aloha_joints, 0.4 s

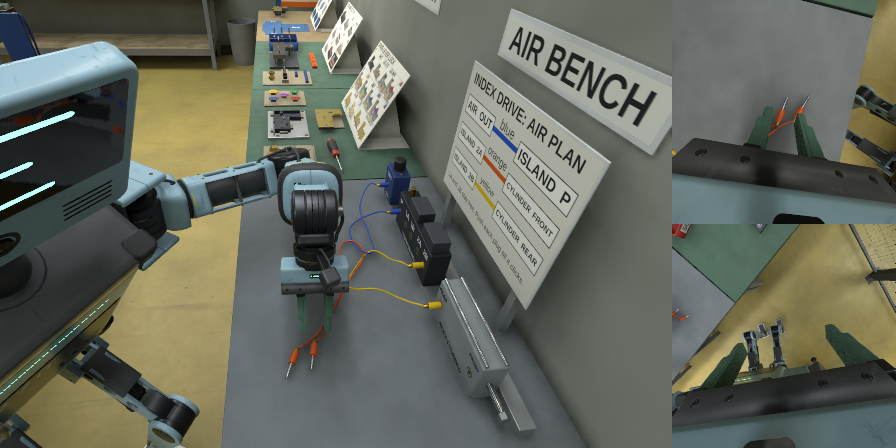R joints 19 146 51 85 143 -107 38, 426 -259 377, 0 0 -100, 0 -100 0, 110. L joints 121 60 -65 119 99 -89 -2, 482 230 106, 16 -30 -94, -88 -47 0, 31. Torso joints 265. Base. Camera 653 -138 672, -28 72 -64, 92 39 4
[2.110, 1.049, -1.138, 2.079, 1.725, -1.559, -0.035, 0.28, 0.328, 2.541, 0.884, 1.486, 2.503, -1.875, 0.664, 1.00, 0.265, 0.000, 0.000, 0.000]

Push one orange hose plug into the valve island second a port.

[2.047, 1.065, -1.158, 2.101, 1.678, -1.513, -0.053, 0.28, 0.328, 2.541, 0.885, 1.486, 2.504, -1.875, 0.664, 1.00, 0.265, 0.000, 0.000, 0.000]
